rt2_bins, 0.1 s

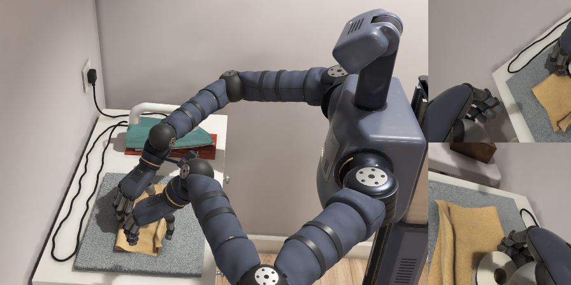R 599 -4 836, 0 0 -100, 64 76 0, 80, tips 15 -1 124, 22 94 126, 4 94 126, -13 94 122, -28 94 107. L 533 182 945, 0 0 -100, -100 0 0, 60, tips 15 -9 125, 21 -85 125, 4 -84 125, -13 -84 122, -27 -86 109. Camera 358 1128 1889, 3 -81 -58, -100 -6 3

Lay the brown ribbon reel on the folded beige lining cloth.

0 128 128 129 128 128 128 28 128 124 128 127 132 128 128 131 128 128 132 128 128 132 127 128 128 128 128 128 128 97 128 128 128 128 128 128 128 128 128 128 128 128 128 128 128
